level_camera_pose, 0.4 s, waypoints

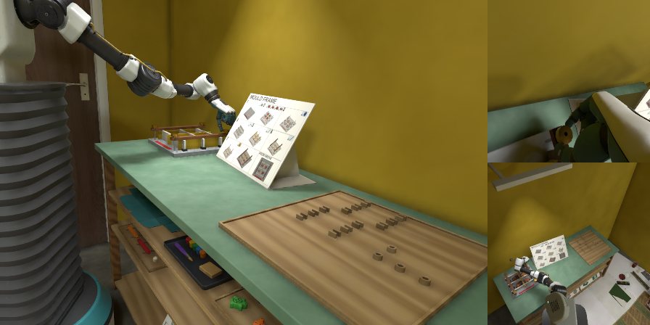R -67 250 1435, 0 100 -1, 97 0 -22, 16, tips 17 25 124, 15 68 125, 7 45 63, -10 42 56, -22 41 51. Base. Camera 1126, 1 27 96, 100 -5 0
R483563609500600499597500478016t500500500i500500500m500500500r500500500l500500500 B500500500

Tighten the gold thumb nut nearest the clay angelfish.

R483562608500600499587500550021t499497500i500504500m500499509r500499506l500499506
